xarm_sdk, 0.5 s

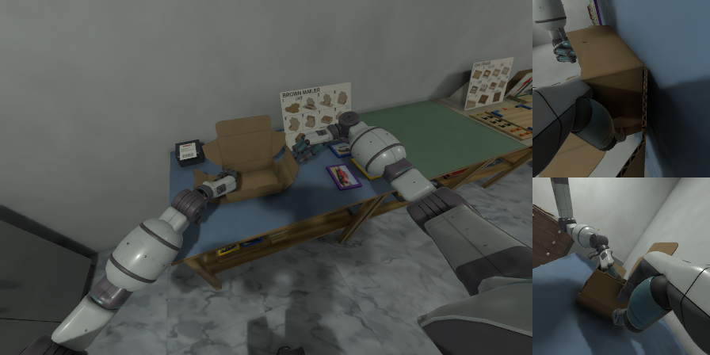R 728 -290 109, -2 54 -84, -2 84 54, 5, tips 21 40 153, 24 76 155, 8 54 93. L 758 45 50, 93 3 -37, -4 100 -1, 0, tips 16 -48 152, 25 -65 154, 6 -66 153. Base. Head -13 48. Camera 189 -18 646, 65 -15 -75, -23 -97 0
right.set_servo_cartesian([728.4, -290.0, 109.0, 147.1, -0.6, -178.3])
right.set_gripper_position(34)
right.move_thumb(21.2, 39.9, 152.9)
right.move_index(23.6, 76.1, 155.1)
right.move_middle(8.5, 54.1, 92.7)
left.set_servo_cartesian([758.4, 45.0, 50.5, -178.5, 68.2, -176.5])
left.set_gripper_position(0)
left.move_thumb(16.0, -48.4, 152.0)
left.move_index(25.4, -65.1, 154.1)
left.move_middle(6.2, -65.8, 152.9)
base.move(0.0, 0.0, 0.0)
head.move(-13.1, 48.5)

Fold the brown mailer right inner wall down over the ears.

right.set_servo_cartesian([726.9, -238.0, 110.5, 139.0, -0.4, -178.2])
right.set_gripper_position(38)
right.move_thumb(21.0, 39.9, 152.9)
right.move_index(24.0, 76.2, 154.9)
right.move_middle(9.2, 54.1, 93.2)
left.set_servo_cartesian([759.6, 44.8, 48.1, -179.0, 70.0, -177.0])
left.set_gripper_position(2)
left.move_thumb(20.1, -79.2, 138.3)
left.move_index(29.1, -45.1, 145.1)
left.move_middle(6.8, -54.8, 146.7)
head.move(-13.0, 48.4)
